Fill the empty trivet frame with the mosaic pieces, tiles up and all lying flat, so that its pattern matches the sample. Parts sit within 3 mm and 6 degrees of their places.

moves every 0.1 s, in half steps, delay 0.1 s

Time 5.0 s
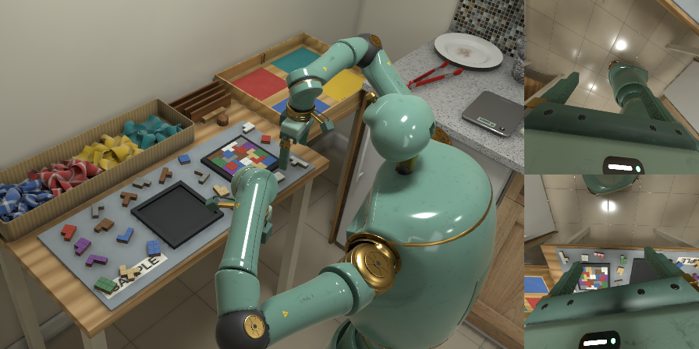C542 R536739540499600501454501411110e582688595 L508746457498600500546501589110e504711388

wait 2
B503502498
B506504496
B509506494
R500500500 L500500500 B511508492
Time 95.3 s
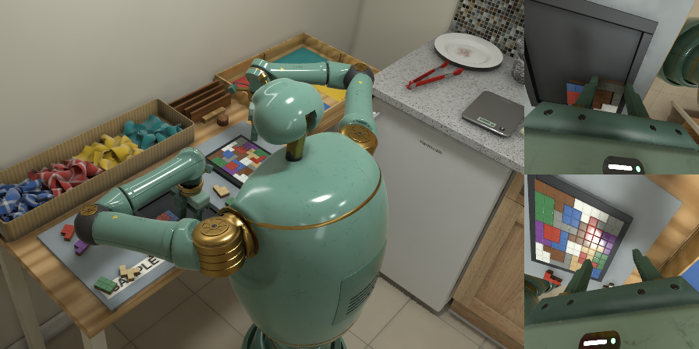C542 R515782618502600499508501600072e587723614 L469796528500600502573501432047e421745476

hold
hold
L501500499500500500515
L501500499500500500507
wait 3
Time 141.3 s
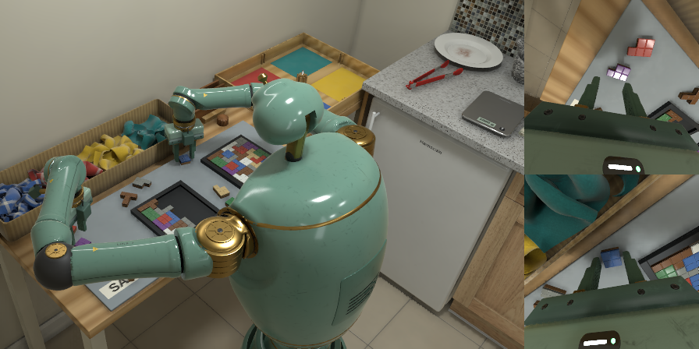C542 R460797598500600498590501543040e532736602 L401783499499600499532501595042e415725429

R501500499
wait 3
R500498500500500500497
hold
R501498499500500500497
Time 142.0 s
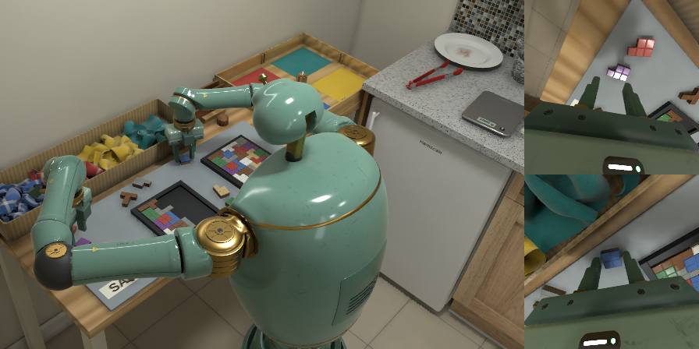C542 R459798598500600498590501543037e532736602 L401783499499600499532501595042e415725429

hold
R501498499500500500497
hold
R500500500500500500497
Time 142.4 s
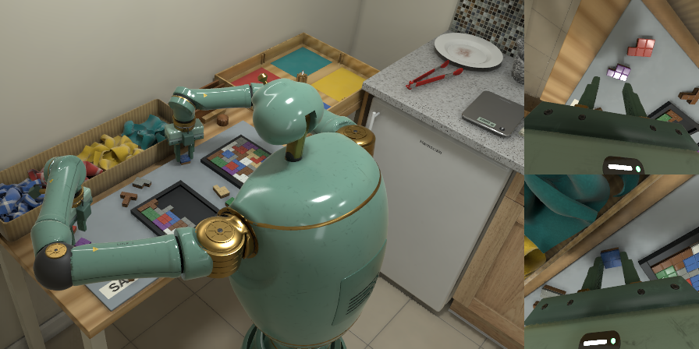C542 R460798598500600498590501543031e532736602 L401783499499600499532501595042e415725429

hold
R500498500500500500497
R501498499500500500497
R501500499500500500497
R501500499500500500497
R500498500500500500497
R500498500500500500497
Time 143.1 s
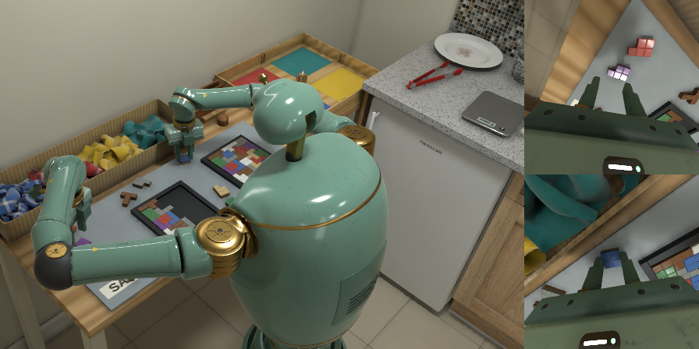C542 R460798598500600498590501543031e532736602 L401783499499600499532501595042e415725429

R500496500500500500497
R501488499500500500497
R501478499501500501497e503496503
R503472500501500501497
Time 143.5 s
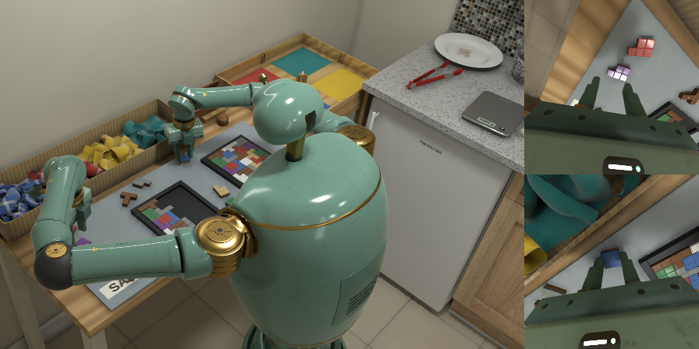C542 R459796598500600498590501543031e532735602 L401783499499600499532501595042e415725429

R500472492500498500497
R497472479500494500497
R494476457499490499497
R489482440500488500497
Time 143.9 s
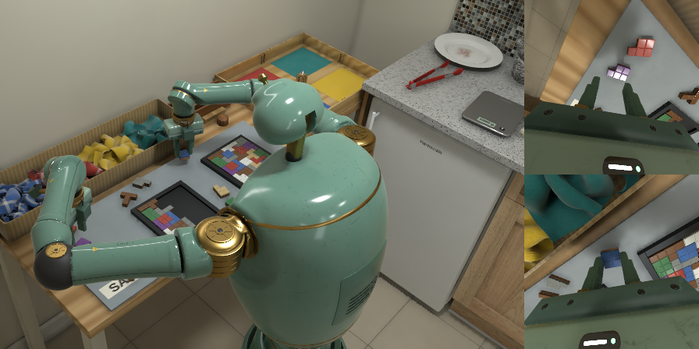C542 R459791595500600498589501546031e532733602 L401783499499600499532501595042e415725429

R486488424500486500497
R485492411500482500500
R484494404500480500500
R483496400500480500497
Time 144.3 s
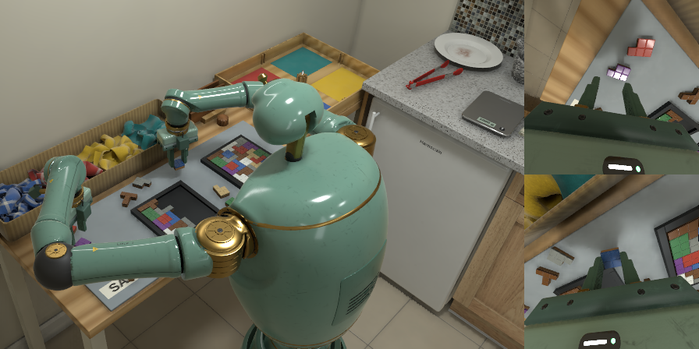C542 R456788576500600498582501557031e525732597 L401783499499600499532501595042e415725429

R481498401499480499497
R480500403499480499497
R481502410500482500497
R486504419499484501500
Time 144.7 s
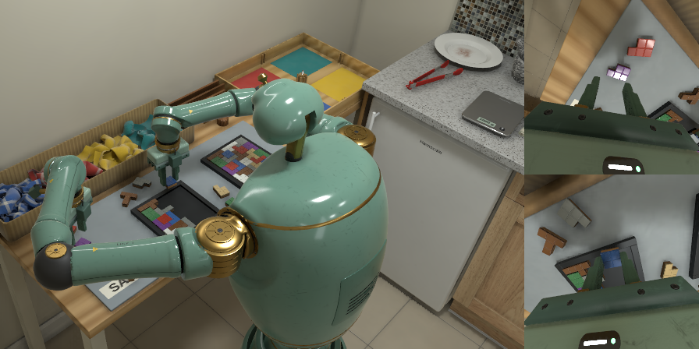C542 R452788558501600498574500567031e518732591 L401783499499600499532501595042e415725429

R491504433499486501497
R491506449499488501497
R493508468500492500500
R498510486500496500497
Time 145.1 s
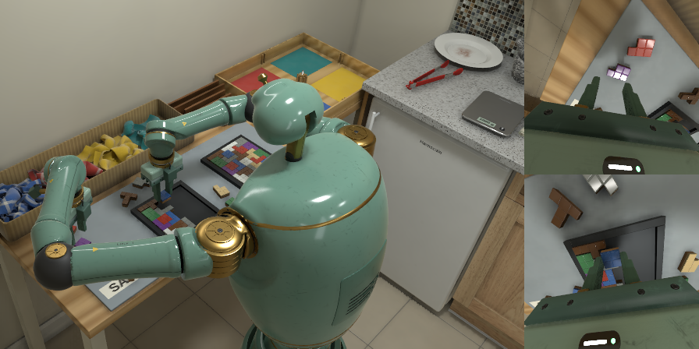C542 R449790545501600498568501574031e512732584 L401783499499600499532501595042e415725429

R500510497
R500508500
R500504500500502500497
R501502499500500500497
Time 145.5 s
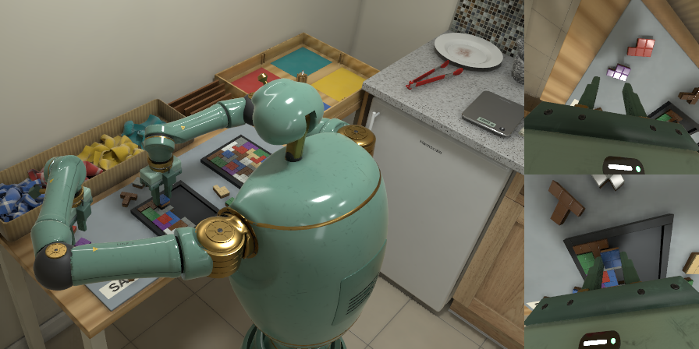C542 R449792545501600498567501574031e511734582 L401783499499600499532501595042e415725429

R501500499500500500497
R501498501500500500497
R500498500501500501497
R500498500501500501497
R501498499500500500497
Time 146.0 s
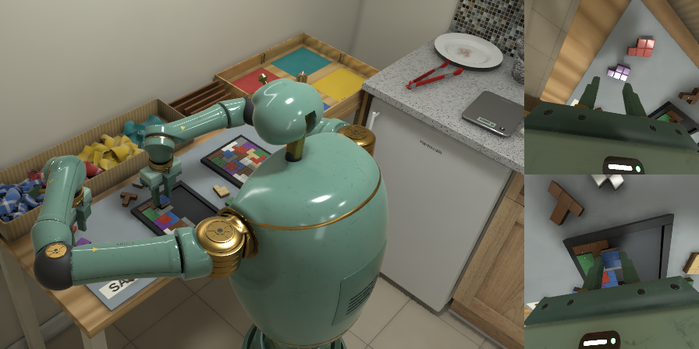C542 R449792545501600498567501574031e511734583 L401783499499600499532501595042e415725429

R501500499500500500497
R503504497500500500497
R503508497500500500497
R503510497500500500497
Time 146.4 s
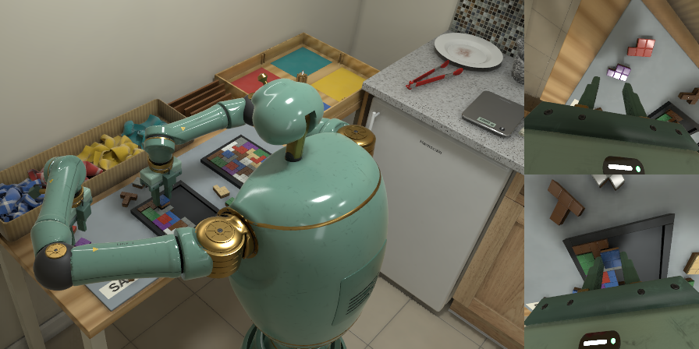C542 R449793544501600498567501574031e511734583 L401783499499600499532501595042e415725429

R501510499
R500510497500500500497
R500508497500500500497
R500506497500500500497
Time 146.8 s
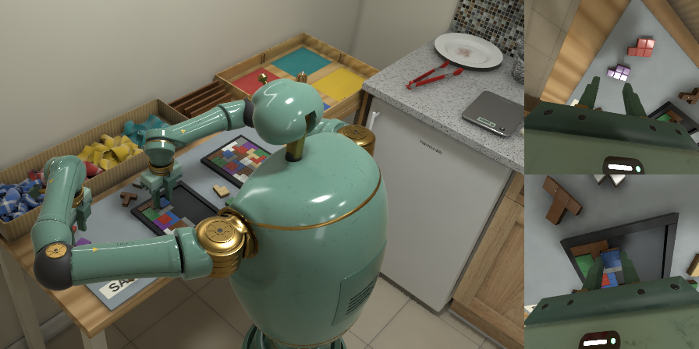C542 R449795544501600498567501574031e511735582 L401783499499600499532501595042e415725429

hold
R499500499500500500497
R500500500500500500497
R500500500500500500497
R501500499
hold
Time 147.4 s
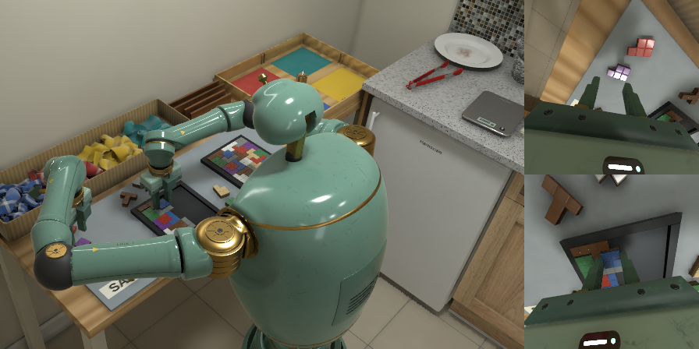C542 R449795544501600498567501574031e511736582 L401783499499600499532501595042e415725429

hold
R501500499500500500515
R501500499500500500508
hold
R501500501500500500497
